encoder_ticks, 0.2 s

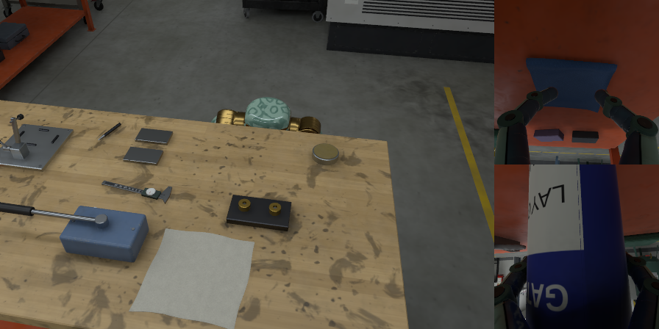R joints -10 32 5 84 4 -3 -57, 348 -389 318, 80 -16 -59, 19 98 -1, 63, tips 0 -38 97, 0 36 97. L joints 18 22 -29 95 7 -64 -58, 398 145 301, 35 0 -94, 0 100 0, 30, tips 0 20 97, 0 -20 97. Torso joints 23. Camera 1512 157 1829, -73 -13 -67, -17 99 0
1939,2416,2107,3004,2097,2010,1403,63,0,-38,97,0,36,97,2252,2295,1722,3130,2123,1324,1392,30,0,20,97,0,-20,97,23

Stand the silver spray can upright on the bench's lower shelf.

1939,2417,2107,3004,2098,2010,1403,26,0,-19,96,0,5,92,2252,2295,1722,3130,2123,1324,1392,30,0,20,97,0,-21,97,23
